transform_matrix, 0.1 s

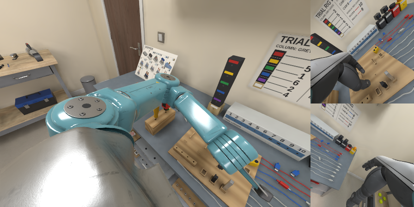R 369 -449 405, 0 0 -100, 100 0 0, 96, tips 15 -12 123, 21 106 124, 4 106 125. L 390 121 152, 0 0 -100, -96 -26 0, 14, tips 15 -26 124, 15 -67 126, 7 -43 74. Base. Head 61 40. Camera 87 74 583, 37 67 -65, 87 -49 0
right matrix: 0.000 1.000 -0.001 0.369 1.000 0.000 0.000 -0.449 0.000 -0.001 -1.000 0.405; gripper: 0.096; thumb: 0.015 -0.012 0.123; index: 0.021 0.106 0.124; middle: 0.004 0.106 0.125
left matrix: 0.263 -0.965 0.001 0.390 -0.965 -0.263 0.004 0.121 -0.003 -0.002 -1.000 0.152; gripper: 0.014; thumb: 0.015 -0.026 0.124; index: 0.015 -0.067 0.126; middle: 0.007 -0.043 0.074
base: 0.000 0.000 0.000
head: 1.061 0.704

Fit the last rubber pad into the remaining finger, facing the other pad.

right matrix: 0.000 1.000 0.000 0.369 1.000 0.000 0.000 -0.449 0.000 0.000 -1.000 0.405
left matrix: 0.262 -0.965 0.002 0.387 -0.965 -0.262 0.001 0.108 0.000 -0.002 -1.000 0.117; thumb: 0.015 -0.027 0.124; index: 0.015 -0.068 0.126
